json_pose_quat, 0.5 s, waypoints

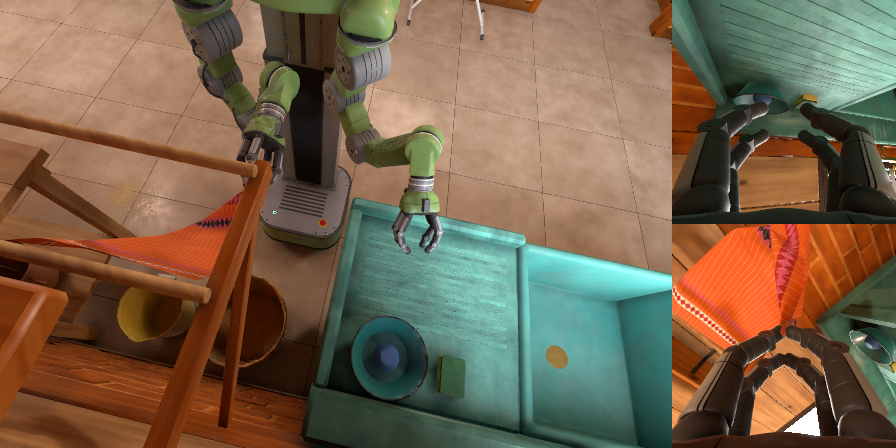R 458 29 321, 97 3 -22, -20 59 -79, 0, tips 19 -5 148, 18 9 148, -18 5 147, -18 -5 147. L 465 435 179, 72 19 -67, -28 96 -3, 35, tips 18 25 147, 18 -26 147, -18 -26 147, -18 26 147. Camera 790 251 938, -40 -4 -91, -21 98 6
{"right": {"position": [0.458, 0.029, 0.321], "rotation": [0.561, -0.364, 0.691, -0.273], "gripper": 0.000, "thumb": [0.019, -0.005, 0.148], "index": [0.018, 0.009, 0.148], "middle": [-0.018, 0.005, 0.147], "ring": [-0.018, -0.005, 0.147]}, "left": {"position": [0.465, 0.435, 0.179], "rotation": [0.403, -0.138, 0.904, 0.045], "gripper": 0.035, "thumb": [0.018, 0.025, 0.147], "index": [0.018, -0.026, 0.147], "middle": [-0.018, -0.026, 0.147], "ring": [-0.018, 0.026, 0.147]}}

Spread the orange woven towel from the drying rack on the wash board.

{"right": {"position": [0.436, 0.124, 0.417], "rotation": [0.557, -0.510, 0.618, -0.219], "thumb": [0.018, 0.010, 0.140], "index": [0.018, -0.013, 0.138], "middle": [-0.018, -0.013, 0.138], "ring": [-0.018, 0.013, 0.138]}, "left": {"position": [0.465, 0.436, 0.178], "gripper": 0.036, "thumb": [0.018, 0.026, 0.147]}}
